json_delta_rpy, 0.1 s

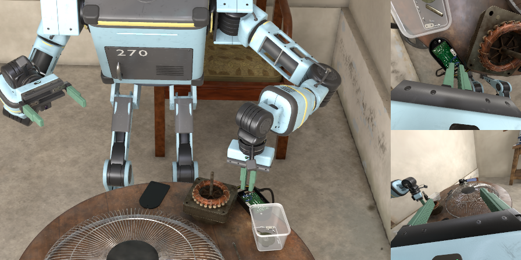R 508 -191 268, 75 66 -7, 66 -75 -4, 110. L 538 280 66, 1 -1 -100, -31 -95 0, 10. Camera 1764 115 1135, -81 2 -59, 0 100 3

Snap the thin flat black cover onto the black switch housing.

{"left": {"position": {"x": -4.7, "y": -8.5, "z": 13.5}, "rotation": {"roll": -0.5, "pitch": -1.1, "yaw": 0.0}}}
